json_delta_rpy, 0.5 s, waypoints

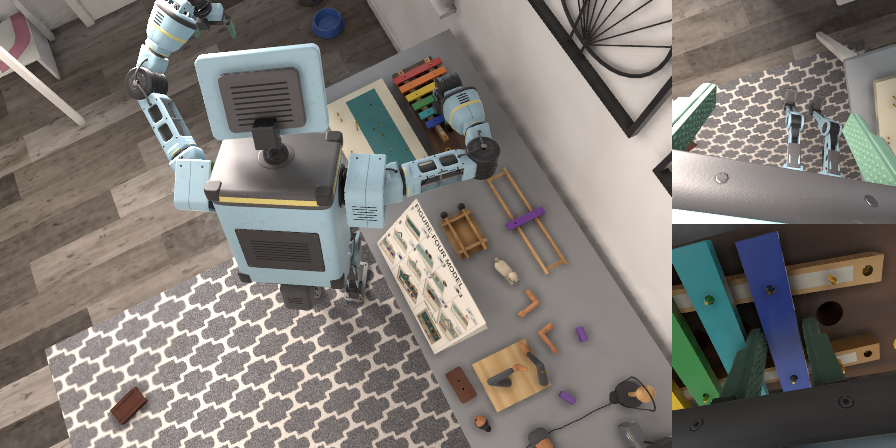R 444 -464 75, 0 0 -100, -86 -51 0, 32. L 544 286 408, 0 0 -100, 0 -100 0, 110. Base. Camera -532 -401 1926, 29 15 -95, 9 -99 -12

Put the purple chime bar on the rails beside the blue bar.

{"right": {"position": {"x": -9.5, "y": -8.7, "z": 32.1}}, "left": {"position": {"x": -0.1, "y": 0.0, "z": 0.3}}}
